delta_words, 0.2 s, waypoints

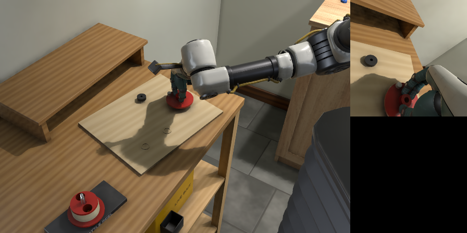R 17 686 831, 0 100 0, -24 0 97, 16, tips 15 32 124, 24 63 125, 6 63 125, -10 42 56, -22 41 51. Camera 1548, 0 68 73, 100 -1 0

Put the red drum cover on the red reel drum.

R left 5 up 7 near 9 ccw 2 close 15t501514496i499492498m500494498r500500500l500500500
